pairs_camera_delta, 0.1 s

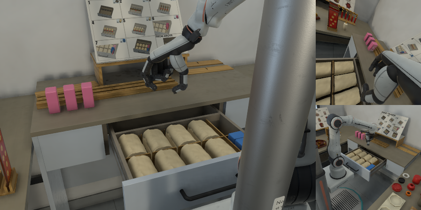R 23 -48 896, 1 91 41, -93 -15 35, 32, tips 22 29 160, 22 104 162, 9 62 105, -14 57 94, -31 55 84. Base. Camera 583, -1 -90 -44

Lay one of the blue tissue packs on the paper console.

position x=+46 y=+12 z=-5 rotation rx=-2.1 ry=-7.2 rz=-4.5 grip=-1 thumb thumb_x=+0 thumb_y=+0 thumb_z=+0 middle middle_x=+0 middle_y=+0 middle_z=+0 ring ring_x=+0 ring_y=+0 ring_z=+0 little little_x=+0 little_y=+0 little_z=+0 | base forward=+0 left=+0 turn_left=+0.0
